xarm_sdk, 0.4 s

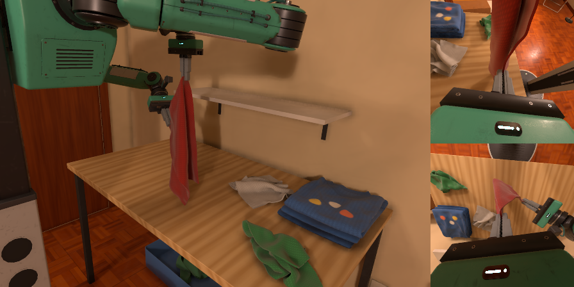R 432 -80 486, 1 0 -100, -25 97 0, 3. L 443 25 301, -21 -73 -64, -97 26 2, 2. Base. Camera -223 -848 584, 69 65 -32, 69 -72 4
right.set_servo_cartesian([432.3, -80.1, 486.1, -179.7, 0.2, -165.3])
right.set_gripper_position(20)
left.set_servo_cartesian([442.9, 25.2, 301.2, 177.9, -49.8, -103.4])
left.set_gripper_position(19)
base.move(0.0, 0.0, 0.0)

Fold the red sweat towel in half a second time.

right.set_servo_cartesian([433.0, -84.8, 480.7, -180.3, 0.3, -183.2])
right.set_gripper_position(0)
left.set_servo_cartesian([440.6, 46.6, 316.8, 178.1, -43.7, -101.2])
left.set_gripper_position(3)
base.move(0.0, -0.1, 0.0)
